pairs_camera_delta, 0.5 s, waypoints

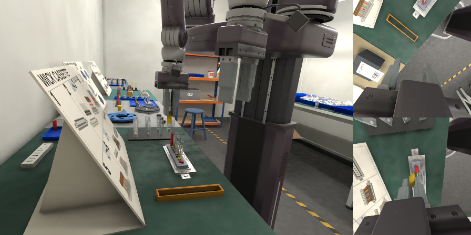R -22 -20 670, -7 97 25, 95 -1 32, 13. L 116 -43 417, -6 97 24, 76 -11 64, 50. Base. Camera 284, 6 -97 -24

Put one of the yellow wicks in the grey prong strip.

R: position x=+16 y=+16 z=-11 rotation rx=-0.7 ry=+4.2 rz=+1.1 grip=-3 | L: position x=+0 y=+0 z=+0 rotation rx=-0.1 ry=+0.0 rz=+0.0 | base forward=+0 left=+0 turn_left=+0.0
